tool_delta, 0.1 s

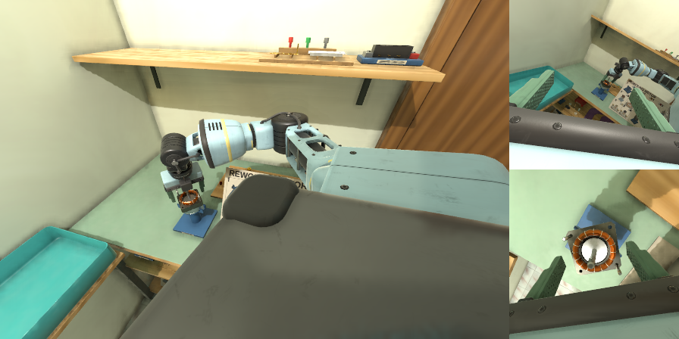R -233 466 449, -12 97 20, 87 0 50, 89. L -372 162 -279, -17 7 98, 96 -21 18, 110. Base. Head -61 39. Camera 632, 0 63 78, 100 0 0

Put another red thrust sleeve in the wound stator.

R510500460500500500500 L500500500 B500500500
